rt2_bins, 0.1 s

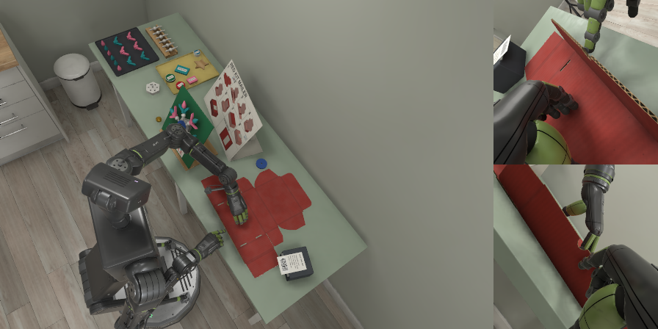R 340 -78 879, 53 1 -85, 73 51 46, 71, tips 15 -12 123, 16 105 124, 6 43 74, -10 40 66, -22 39 60. L 463 26 867, 9 -1 -100, -1 100 -2, 79, tips 13 0 124, 20 -92 126, 4 -94 125, -12 -95 121, -27 -95 107. Base. Camera 160 -472 2444, 25 40 -88, 92 -37 10

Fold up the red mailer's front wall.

0 131 129 130 128 132 129 58 128 128 128 128 128 128 128 128 128 128 128 128 128 128 128 128 128 128 128 128 128 48 128 128 128 128 128 128 128 128 128 128 128 128 128 128 128 128 128 128
